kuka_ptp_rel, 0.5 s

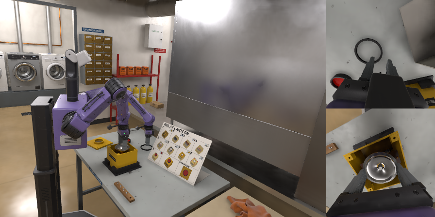R joints 140 8 46 122 -37 -51 81, 353 -29 150, 0 0 -100, -15 99 0, 84. L joints 115 9 27 77 -24 -57 39, 576 147 65, 0 0 -100, -16 -99 0, 36. Torso joints 744. Base. Camera 148 -1345 809, 33 90 -28, 95 -32 8

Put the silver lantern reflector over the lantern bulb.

R: PTP_REL {A1 -1.26, A2 -1.51, A3 -1.19, A4 -0.30, A5 -1.80, A6 2.36, A7 0.09}
R: GRIP(78.2)
